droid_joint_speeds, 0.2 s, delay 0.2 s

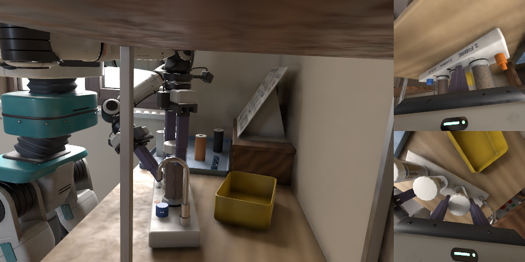R joints 90 32 -88 90 90 -92 -162, 498 -145 162, 0 0 -100, 64 -77 0, 58. L joints 87 4 -125 120 -158 83 -58, 418 -33 57, 71 -20 -67, 26 96 0, 0. Torso joints 382. Base. Camera 707 -806 381, -23 95 -21, 97 24 5

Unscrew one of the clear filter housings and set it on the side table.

[0.00, 0.01, 0.00, 0.00, 0.00, 0.00, -0.01, 0.47, 0.00, -0.01, 0.00, -0.01, 0.01, 0.00, 0.00, 1.00, 0.000, 0.000, 0.000, 0.00]
